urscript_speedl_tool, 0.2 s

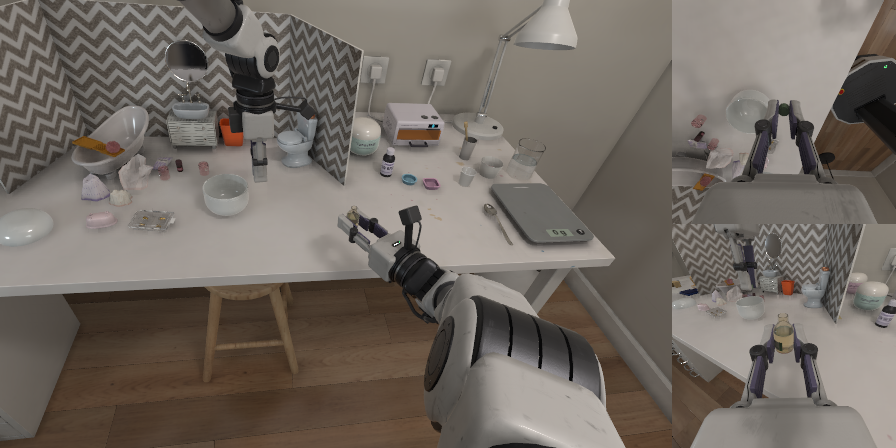R 73 455 526, -62 4 79, 79 0 62, 22. L -109 429 622, 2 100 -4, 27 -4 -96, 13. Camera 1326, 6 66 75, 100 -10 0

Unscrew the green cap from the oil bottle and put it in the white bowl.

speedl(in_tool([0.000, -0.001, 0.001, 0.00, 0.00, 0.00]), a=5) # right
rq_move(255) # right
speedl(in_tool([-0.153, -0.150, 0.058, 0.06, 0.02, 0.36]), a=5) # left
rq_move(255) # left
